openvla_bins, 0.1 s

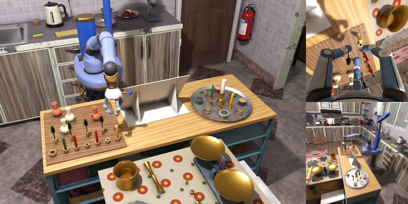R -205 53 1581, 4 89 45, -53 41 -74, 32, tips 0 -24 146, 21 12 147, -21 12 147. Base. Camera 1176, 0 -81 -59

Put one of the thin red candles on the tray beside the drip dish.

115 134 123 128 130 129 57 128 128 128 128 128 128 128 128 128 128 128 128
